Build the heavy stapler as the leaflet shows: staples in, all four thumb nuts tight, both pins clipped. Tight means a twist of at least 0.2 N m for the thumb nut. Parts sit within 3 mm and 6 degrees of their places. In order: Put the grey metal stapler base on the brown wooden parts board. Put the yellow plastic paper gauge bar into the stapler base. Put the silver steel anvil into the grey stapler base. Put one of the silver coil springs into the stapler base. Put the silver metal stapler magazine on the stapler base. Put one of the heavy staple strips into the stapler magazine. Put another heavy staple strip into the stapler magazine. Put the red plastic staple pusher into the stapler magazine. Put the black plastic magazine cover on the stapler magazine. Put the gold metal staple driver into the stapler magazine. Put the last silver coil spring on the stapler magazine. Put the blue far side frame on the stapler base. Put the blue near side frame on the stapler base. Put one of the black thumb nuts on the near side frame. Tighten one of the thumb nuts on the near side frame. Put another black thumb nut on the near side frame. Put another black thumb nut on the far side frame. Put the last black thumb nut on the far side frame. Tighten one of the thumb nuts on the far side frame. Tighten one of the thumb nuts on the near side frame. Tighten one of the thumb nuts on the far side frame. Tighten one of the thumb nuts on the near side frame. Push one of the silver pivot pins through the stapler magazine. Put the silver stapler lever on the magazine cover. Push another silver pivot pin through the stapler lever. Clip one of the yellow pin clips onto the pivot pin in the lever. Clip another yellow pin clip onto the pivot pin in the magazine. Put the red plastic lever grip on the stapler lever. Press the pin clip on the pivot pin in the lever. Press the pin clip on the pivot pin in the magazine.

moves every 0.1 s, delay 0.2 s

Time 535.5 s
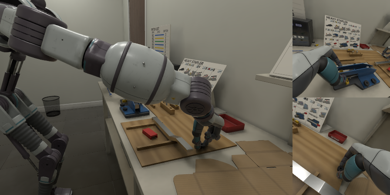C517 R555587401490598518588500547009t521537654i523579656m508554593e434494380 L470568537521571433405500470017t521468653i523416654m509445593e393517673

Rt501508497i501493497m500499496
hold
Rm500500496
Rm500500496
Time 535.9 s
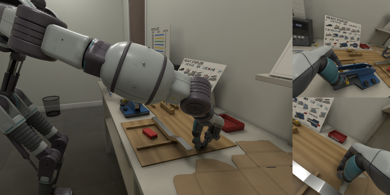C517 R555587401490598518588500547008t521537653i524577655m508554591e434494380 L470568537521571433405500470017t521468653i523416654m509445593e393517673

Rm500500496
hold
Rm500500496
hold
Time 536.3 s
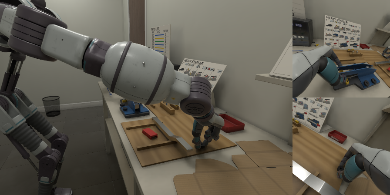C517 R554587401490598518588500547008t522538653i523577655m509554586e434494380 L470568537521571433405500470017t521468653i523416654m509445593e393517673

Rm500500496
hold
Rm500501497
hold
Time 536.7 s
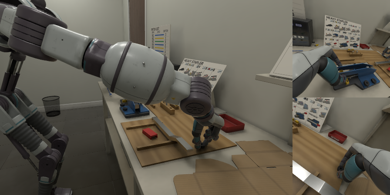C517 R555587401490598518588500547008t522538653i523577655m509554582e434494380 L470568537521571433405500470017t521468653i523416654m509445593e393517673

hold
R500499500m500501499
R500496500
R500494500
R500492500
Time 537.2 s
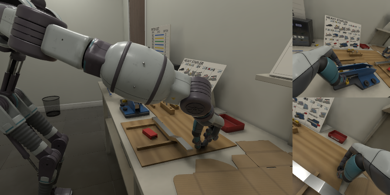C517 R555587401490598518588500547008t522538653i523577655m509555579e434494380 L470568537521571433405500470017t521468653i523416654m509445593e393517673

R500492500
R500491500
R500491500e500492499
R500491499
